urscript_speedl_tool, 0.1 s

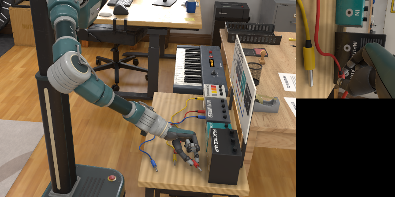R 172 789 981, 43 65 -62, 86 -8 51, 1, tips 15 35 125, 16 59 126, 7 44 64, -10 42 58, -22 41 52. Base. Camera 832, 1 49 87, 100 -2 0

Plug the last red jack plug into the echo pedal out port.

speedl(in_tool([0.021, -0.005, -0.040, -0.33, 0.05, -0.29]), a=5)
rq_move(254)
set_thumb([0.000, 0.000, 0.000])
set_index([0.000, 0.000, 0.000])
set_middle([0.000, 0.000, 0.000])
set_ring([0.000, 0.000, 0.000])
set_little([0.000, 0.000, 0.000])
set_base([0.000, 0.000, 0.00])
